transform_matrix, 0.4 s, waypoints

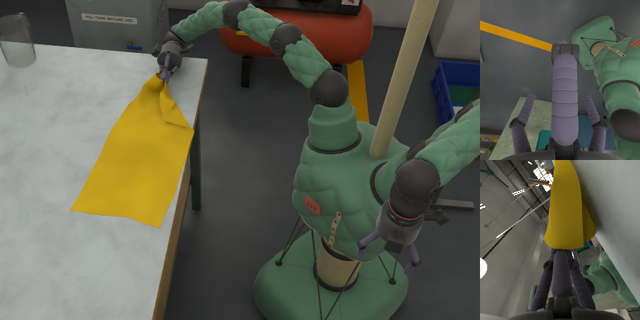R 305 -639 884, 71 71 0, 0 0 -100, 5. L 369 301 1046, 0 0 -100, 0 -100 0, 102. Camera 1048 569 2027, -46 -50 -73, -77 64 4
right matrix: 0.706 -0.001 0.708 0.305 -0.708 0.001 0.706 -0.639 -0.001 -1.000 0.000 0.884; gripper: 0.005
left matrix: 1.000 0.003 -0.001 0.369 0.003 -1.000 -0.001 0.301 -0.001 0.001 -1.000 1.046; gripper: 0.102

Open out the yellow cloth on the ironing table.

right matrix: 0.705 -0.002 0.709 0.301 -0.709 -0.001 0.705 -0.642 0.000 -1.000 -0.002 0.884; gripper: 0.006
left matrix: 1.000 0.003 0.000 0.369 0.003 -1.000 -0.001 0.301 0.000 0.001 -1.000 1.046
